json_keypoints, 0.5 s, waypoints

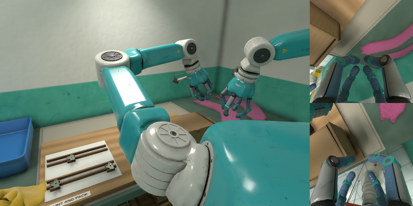R 426 66 151, 23 16 -96, -62 -74 -27, 40, tips 0 -25 123, 27 0 123, 0 28 123, -27 0 123. L 547 140 158, 16 -43 -89, 85 51 -10, 17, tips 0 16 122, 14 0 122, 0 -14 121, -14 0 121. Base. Camera -199 258 415, 92 11 -37, 12 -99 0
{"right": {"points": [398.6, 46.4, 266.2, 444.7, 87.8, 159.2, 407.7, 44.1, 142.9], "thumb": [0.0, -25.2, 123.3], "index": [26.9, 0.0, 123.4], "middle": [0.0, 27.7, 123.2], "ring": [-27.0, 0.0, 123.3]}, "left": {"points": [527.6, 191.0, 264.3, 562.4, 149.1, 155.7, 530.7, 130.0, 159.3], "thumb": [0.0, 16.3, 122.5], "index": [13.5, 0.0, 121.6], "middle": [0.0, -14.2, 121.5], "ring": [-13.6, 0.0, 121.5]}, "base": [0.0, 0.0, 0.000]}

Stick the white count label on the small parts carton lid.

{"right": {"points": [388.7, 58.0, 273.2, 429.0, 104.9, 169.2, 407.5, 85.9, 157.0], "thumb": [0.0, -10.8, 120.4], "index": [9.0, 0.0, 119.6], "middle": [0.0, 9.4, 119.5], "ring": [-9.2, 0.0, 119.5]}, "left": {"points": [472.5, 274.2, 274.3, 544.1, 224.0, 187.6, 492.6, 216.2, 167.5], "thumb": [0.0, 24.7, 123.3], "index": [24.8, 0.0, 123.3], "middle": [0.0, -24.7, 123.6], "ring": [-24.8, 0.0, 123.2]}, "base": [0.4, 0.0, 0.000]}
